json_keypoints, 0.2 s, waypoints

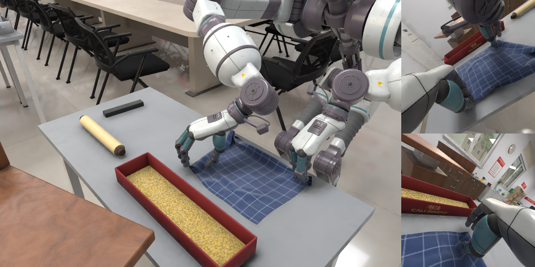R 859 42 814, 19 -16 -97, 76 -60 24, 43, tips 22 26 153, 30 89 155, 6 89 154. L 677 261 807, 0 0 -100, -100 0 0, 0, tips 19 -49 154, 29 -63 155, 5 -60 154. Base. Camera 1303 580 1363, -54 -64 -55, -76 65 -2
{"right": {"points": [836.7, 60.2, 930.4, 835.4, 60.3, 806.3, 883.5, 22.8, 821.7], "thumb": [21.6, 26.1, 152.9], "index": [29.7, 89.5, 154.9], "middle": [5.7, 89.4, 154.5]}, "left": {"points": [677.6, 261.2, 927.3, 667.3, 261.1, 807.3, 687.3, 261.1, 807.2], "thumb": [19.3, -48.6, 154.0], "index": [28.7, -63.0, 155.0], "middle": [5.4, -60.4, 154.2]}, "base": [0.0, 0.0, 0.000]}

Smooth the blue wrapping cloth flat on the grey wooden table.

{"right": {"points": [837.4, 58.0, 922.5, 835.4, 59.1, 798.5, 883.5, 21.7, 813.3], "thumb": [21.7, 26.1, 153.0], "index": [29.5, 89.7, 154.4], "middle": [5.8, 89.3, 154.5]}, "left": {"points": [678.0, 261.3, 927.8, 667.6, 261.2, 807.9, 687.6, 261.2, 807.8], "thumb": [25.2, -80.8, 140.6], "index": [28.0, -42.1, 145.4], "middle": [6.9, -52.2, 149.8]}, "base": [0.1, 0.1, 0.000]}
